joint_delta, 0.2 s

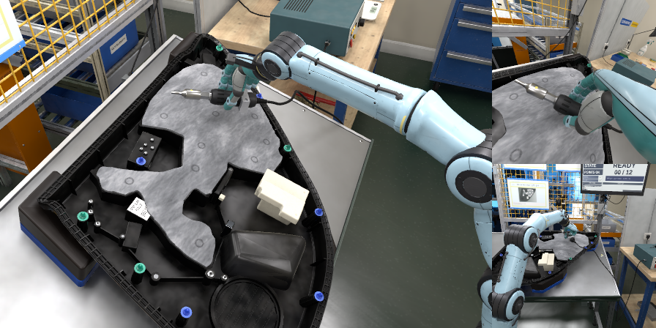R joints 20 13 10 67 -15 45 53, 998 -275 1129, 37 13 -92, 51 -86 8, 33, tips 18 31 148, 28 82 149, 8 82 150, -12 52 67, -26 50 61. Camera 601 593 1830, 26 -66 -70, -93 -38 0

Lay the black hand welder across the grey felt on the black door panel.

R456546487451487526509485t506541484i498478494m499479491r500500500l501499501
